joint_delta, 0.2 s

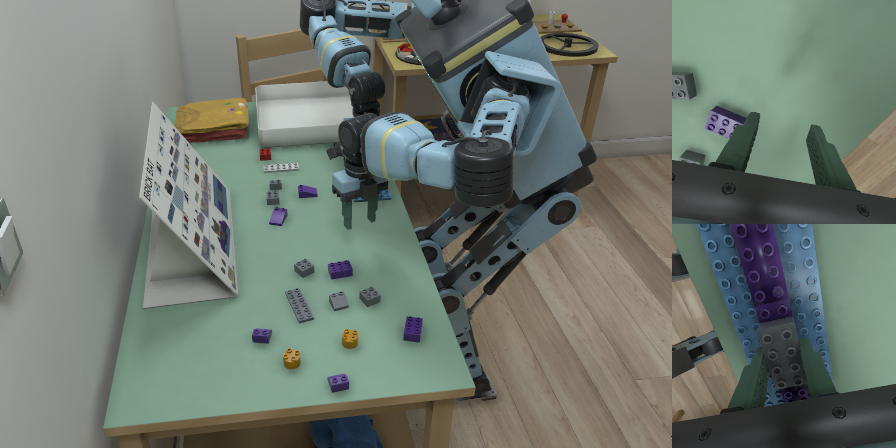R joints 130 14 -110 129 85 -71 24, 312 -28 42, 0 0 -100, 100 0 0, 31. L joints 137 71 -112 134 -91 81 -7, 377 301 88, 1 0 -100, -93 -35 -1, 48. Torso joints 344. Base. Camera 559 1457 893, -9 -81 -57, -99 12 -1

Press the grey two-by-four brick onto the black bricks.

R497500499496503501496518 B500500500
